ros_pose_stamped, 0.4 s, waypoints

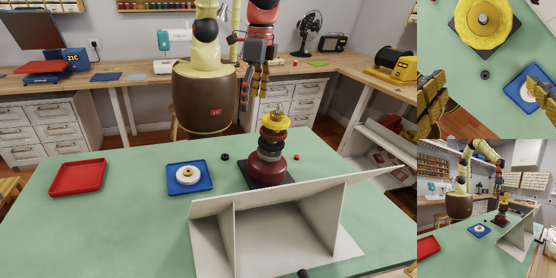R 623 -52 269, 0 0 -100, 64 -77 0, 108. Base. Camera 1150 -380 547, -77 28 -57, 33 94 0
pose: {position: {x: 0.6228, y: -0.0519, z: 0.2685}, orientation: {x: 0.940, y: 0.342, z: 0.002, w: 0.001}}
gripper: {position: 0.1076}
base: {forward: 0.0000, left: 0.0000, turn_left: 0.000}

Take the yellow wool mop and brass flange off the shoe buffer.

pose: {position: {x: 0.6843, y: 0.0014, z: 0.2353}, orientation: {x: 0.940, y: 0.342, z: 0.001, w: 0.001}}
base: {forward: 0.0001, left: -0.0002, turn_left: 0.000}
